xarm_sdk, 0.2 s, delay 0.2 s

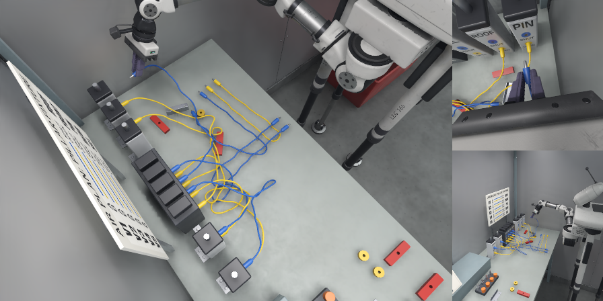R 728 -493 1055, 50 1 -87, 2 -100 -1, 12. Base. Camera 885 192 1846, -23 -32 -92, -76 64 -3
arm.set_servo_cartesian([727.9, -493.3, 1055.3, -179.6, -29.9, 0.8])
arm.set_gripper_position(96)
base.move(0.0, 0.0, 0.0)

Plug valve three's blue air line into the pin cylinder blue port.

arm.set_servo_cartesian([763.7, -499.6, 1005.2, -180.1, -30.1, -1.6])
arm.set_gripper_position(0)
